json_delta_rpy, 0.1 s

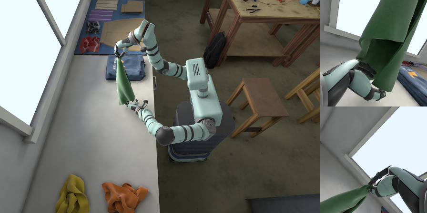R 602 -93 1335, 26 0 -97, 97 0 26, 0, tips 10 38 103, 18 48 104, 3 39 103. L 569 -68 951, 0 -91 -42, -100 0 0, 44, tips 13 -11 105, 17 -68 106, 3 -68 106. Base. Camera 475 600 1932, -9 -53 -85, -100 7 6

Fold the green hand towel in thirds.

{"left": {"grip": 0.55}}
